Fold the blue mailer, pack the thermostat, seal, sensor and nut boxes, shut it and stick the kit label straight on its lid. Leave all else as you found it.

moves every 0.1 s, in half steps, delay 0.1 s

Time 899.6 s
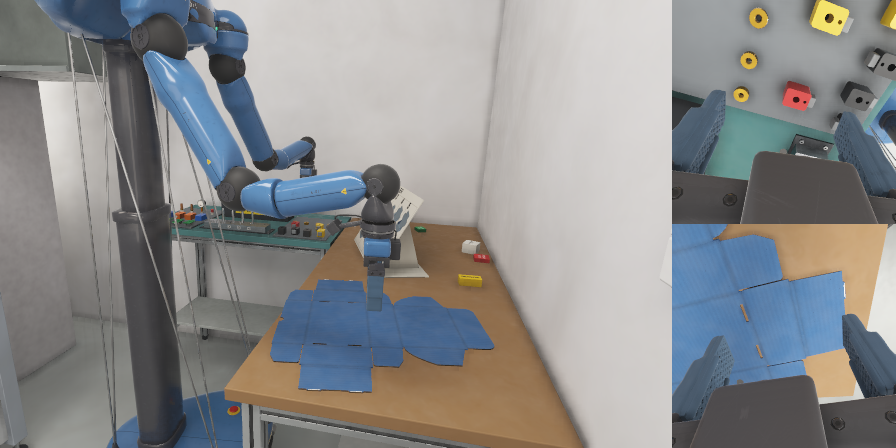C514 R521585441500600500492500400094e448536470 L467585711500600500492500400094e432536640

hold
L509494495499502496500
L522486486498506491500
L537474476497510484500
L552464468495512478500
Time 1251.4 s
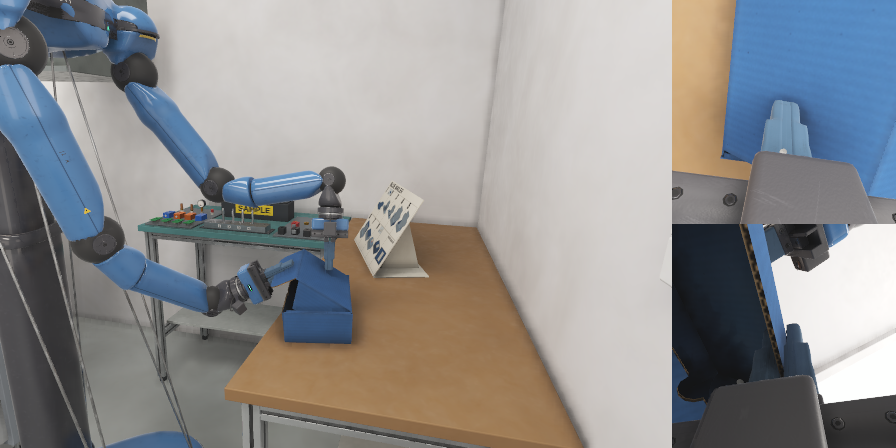C514 R476587490589455501455411499006e381559448 L497594501500597474400500500000e419544529

hold
hold
hold
R502496499500502513519
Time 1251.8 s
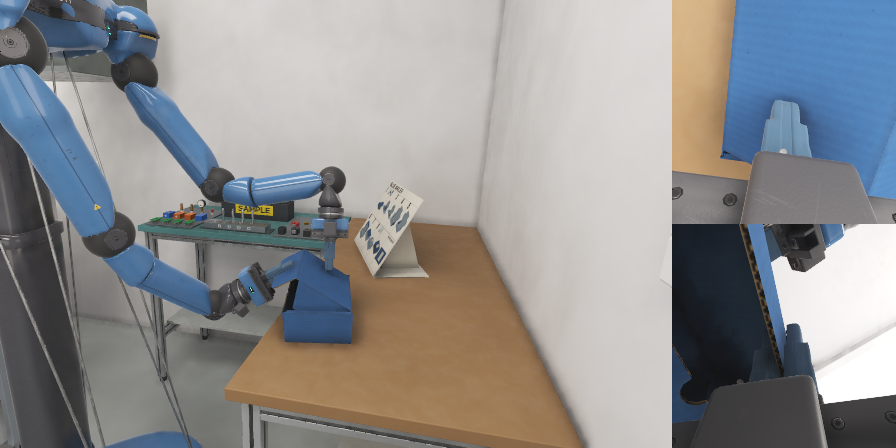C514 R476587490588452501452412499006e384558450 L497594501500597474400500500000e419544529

R502494499501502526531
R500494497501502528500
R500492497501502528540
R500494500499500530528
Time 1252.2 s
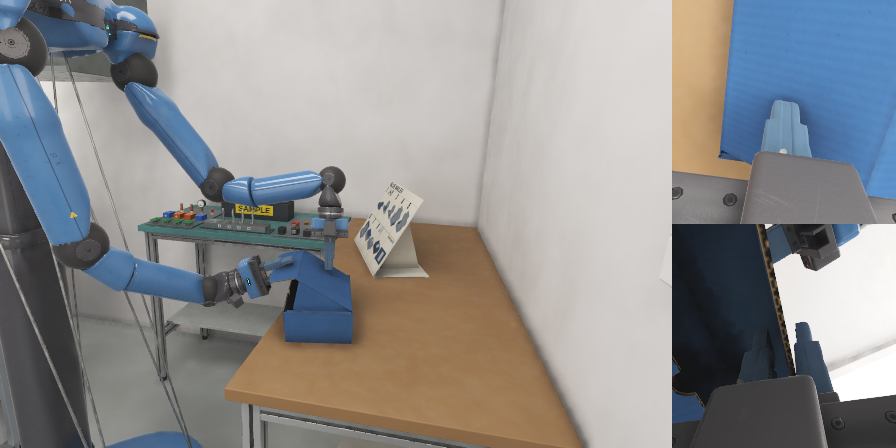C514 R477586490595469500469405500028e375562442 L497594501500597474400500500000e419544529

R497496503499500530520
R490496501501500531500
R482498500501500531505
R470506502499498530500
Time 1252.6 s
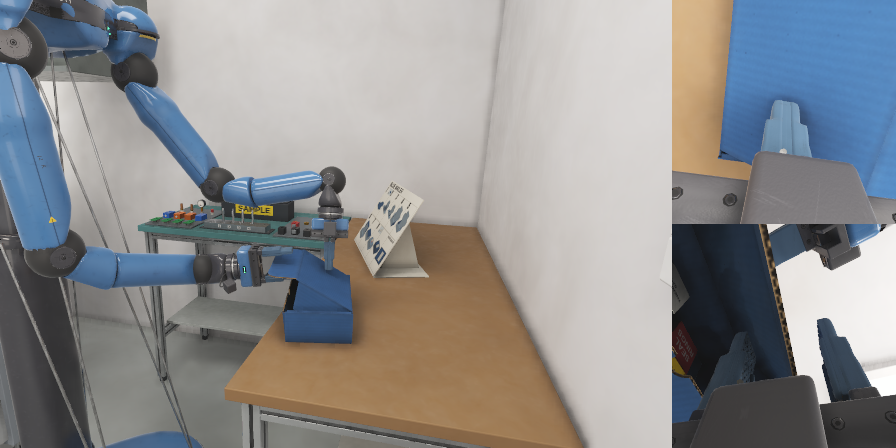C514 R475585490600492500492400500060e367563434 L497594501499597474400499500000e419544529

R463514503499498530500
R466520500499500530500
R473520499501500528500
R484512500500500518500
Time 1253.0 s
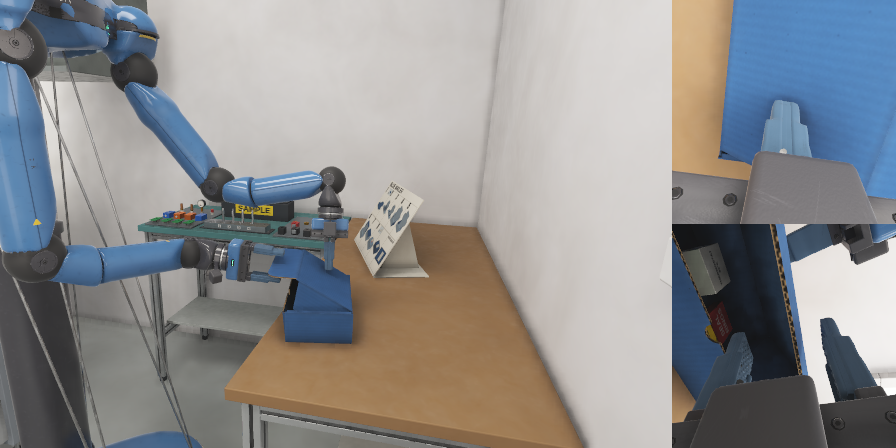C514 R468589490599515500515401500060e362563428 L497594501500597474400500500000e419544529

hold
hold
R497508497501500502500
R492518494501500504500 L499498498
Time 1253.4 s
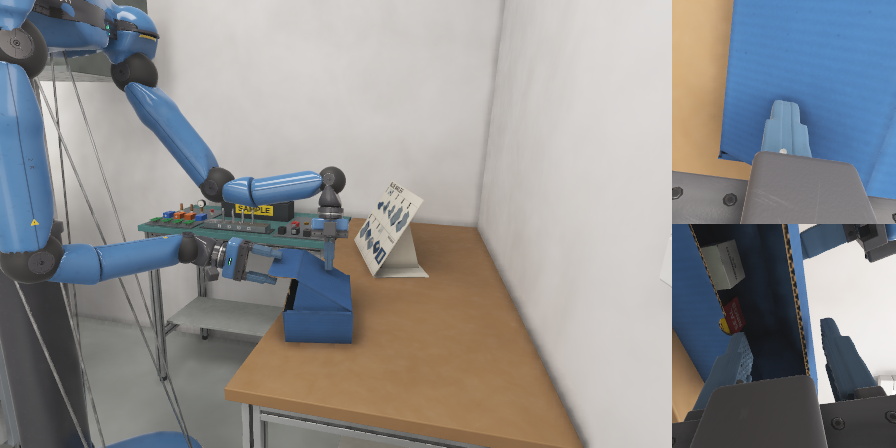C514 R466590490598521500521402500060e361563427 L497594501499597474400499500000e419544529

R492518497499500508500 L500498497
R494512500501500510500
R497512500499500511500
R499514498500500513500
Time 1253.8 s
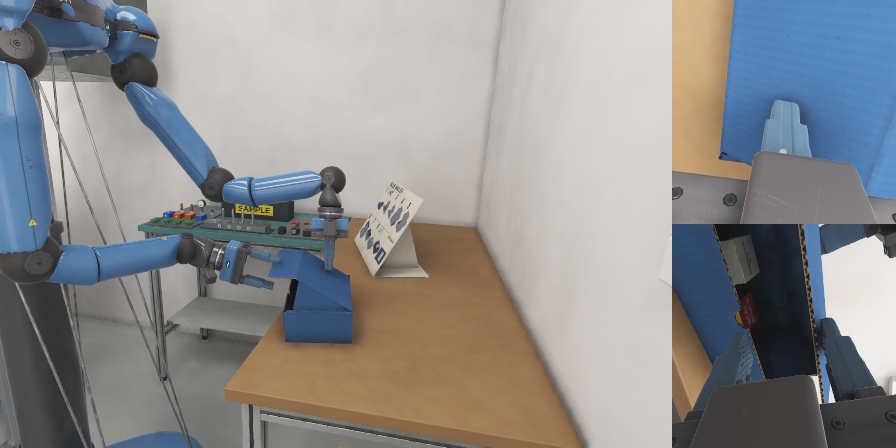C514 R465593489596527501527404500060e360563426 L497594501499597474400499500000e419544528

R502514499500500513500
R504514499499500514500
R506514500500500516500 L502500499
R503516500500500516500
